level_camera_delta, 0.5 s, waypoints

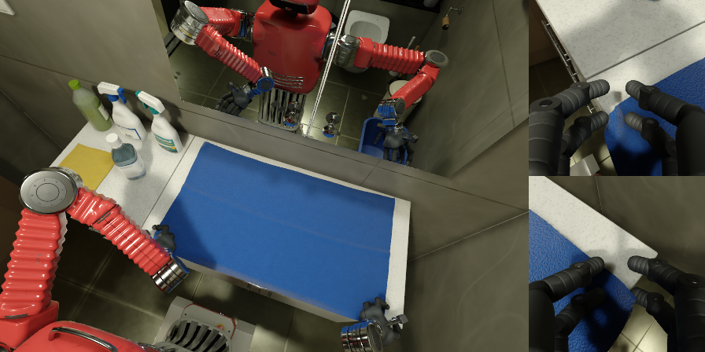R 406 894 30, 62 74 25, 37 1 -93, 22, tips 18 -19 146, 18 18 146, -18 20 146, -18 -20 146. L -324 893 269, -49 62 62, 78 0 62, 15, tips 19 15 146, 18 -15 146, -18 -16 146, -18 16 146. Camera 922, 4 87 49, 100 -5 0

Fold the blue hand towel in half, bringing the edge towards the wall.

R499500504500500500493t500505501i500495500m500495500r500505500 L504499502500500500490t500495500i500506500m500505500r500494500
